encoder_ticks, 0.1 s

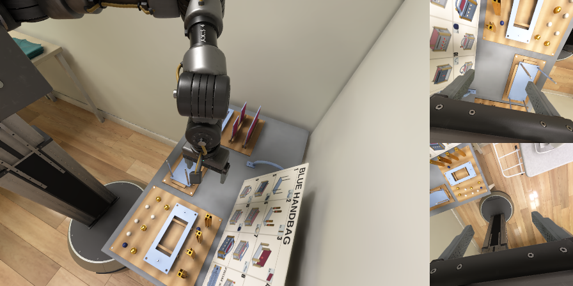R joints 136 27 -95 137 -68 39 -154, 335 -153 517, 0 0 -100, 0 -100 0, 110. L joints 92 34 -110 97 -71 -1 69, 525 269 218, 0 0 -100, -99 -11 0, 98. Torso joints 860. Camera 676 56 735, -29 50 -82, 85 53 2
3598,2354,967,3604,1273,2496,296,110,3096,2439,791,3157,1245,2039,2836,98,860

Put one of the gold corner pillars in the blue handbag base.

3598,2355,966,3604,1272,2496,293,110,3051,2356,788,3041,1271,2040,2810,58,860
